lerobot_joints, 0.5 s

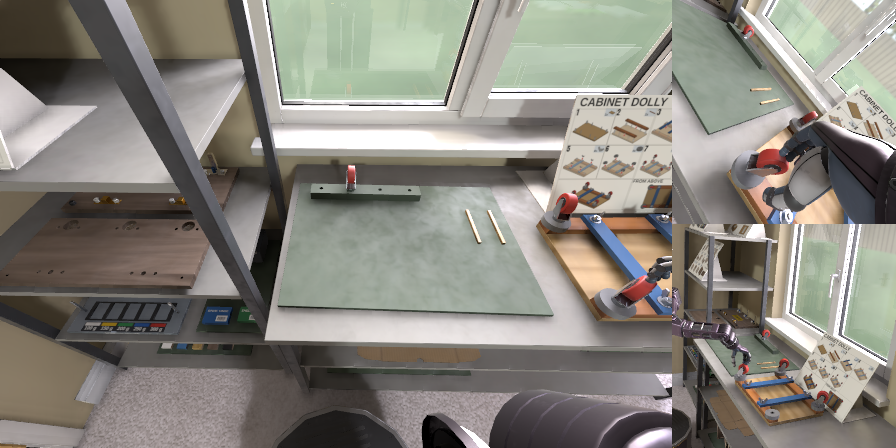R joints 107 124 -100 76 110 -66 -55, 184 -634 129, 4 -1 -100, 100 1 4, 42, tips 12 13 104, 17 67 106, 3 68 106, -11 66 102, -23 68 92. Torso joints 579. Base. Head -15 49. Camera 123 -22 557, 64 -17 -75, -26 -97 0
{"j1.pos": 107.0, "j2.pos": 124.2, "j3.pos": -99.8, "j4.pos": 75.8, "j5.pos": 110.4, "j6.pos": -66.5, "j7.pos": -54.8, "grip.pos": 53, "thumb_x.pos": 12.3, "thumb_y.pos": 12.7, "thumb_z.pos": 104.4, "index_x.pos": 16.6, "index_y.pos": 67.2, "index_z.pos": 105.5, "middle_x.pos": 3.1, "middle_y.pos": 68.3, "middle_z.pos": 106.1, "ring_x.pos": -10.7, "ring_y.pos": 66.2, "ring_z.pos": 101.9, "little_x.pos": -23.2, "little_y.pos": 67.7, "little_z.pos": 91.8, "t1.pos": 578.7, "forward.pos": 0.0, "left.pos": 0.0, "turn_left.pos": 0.0, "pan.pos": -15.0, "tilt.pos": 48.9}

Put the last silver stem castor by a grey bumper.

{"j1.pos": 105.2, "j2.pos": 122.8, "j3.pos": -98.2, "j4.pos": 87.4, "j5.pos": 108.5, "j6.pos": -64.0, "j7.pos": -49.2, "grip.pos": 64, "thumb_x.pos": 12.3, "thumb_y.pos": 7.7, "thumb_z.pos": 104.4, "index_x.pos": 17.5, "index_y.pos": 71.7, "index_z.pos": 105.6, "middle_x.pos": 3.0, "middle_y.pos": 70.8, "middle_z.pos": 105.7, "ring_x.pos": -10.7, "ring_y.pos": 71.2, "ring_z.pos": 101.9, "little_x.pos": -23.3, "little_y.pos": 72.7, "little_z.pos": 91.8, "t1.pos": 578.7, "forward.pos": 0.0, "left.pos": 0.2, "turn_left.pos": 0.0, "pan.pos": -14.9, "tilt.pos": 48.9}
